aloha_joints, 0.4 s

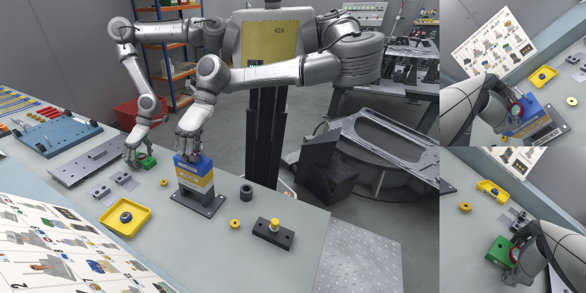R joints 58 88 -112 121 1 -45 118, 501 -452 22, 0 0 -100, 97 -26 0, 64, tips 12 12 134, 25 93 135, 7 92 135, -11 94 131. L joints 87 22 -85 103 47 -76 92, 619 -158 199, 0 0 -100, -97 25 0, 29, tips 15 -28 134, 26 -74 136, 7 -73 135, -12 -67 131. Torso joints 825. Base. Camera 1070 83 570, -78 -26 -57, -30 95 -4
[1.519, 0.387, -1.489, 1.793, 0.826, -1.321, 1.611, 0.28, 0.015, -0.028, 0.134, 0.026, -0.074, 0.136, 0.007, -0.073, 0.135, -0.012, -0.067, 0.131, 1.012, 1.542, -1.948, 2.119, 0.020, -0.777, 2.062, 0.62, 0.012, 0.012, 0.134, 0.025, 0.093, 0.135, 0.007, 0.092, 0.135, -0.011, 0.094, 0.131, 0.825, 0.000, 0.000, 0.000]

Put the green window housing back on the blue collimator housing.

[1.518, 0.386, -1.489, 1.792, 0.827, -1.321, 1.611, 0.27, 0.015, -0.027, 0.134, 0.026, -0.074, 0.136, 0.006, -0.074, 0.135, -0.012, -0.067, 0.131, 1.011, 1.546, -1.948, 2.126, 0.017, -0.781, 2.062, 0.48, 0.013, 0.020, 0.134, 0.025, 0.083, 0.135, 0.007, 0.084, 0.135, -0.011, 0.085, 0.131, 0.825, 0.000, 0.000, 0.000]
